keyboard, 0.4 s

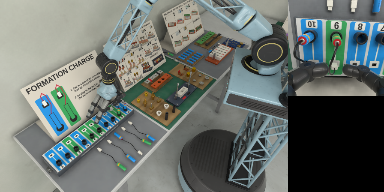R -169 859 784, -3 100 -4, -65 -5 -76, 24, tips 0 -26 157, 30 124 157, 0 22 160, -30 124 157. Base. Camera 915, 0 70 71, 100 -1 0

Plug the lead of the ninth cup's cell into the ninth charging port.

> r19 x1 thumb 0 1 0
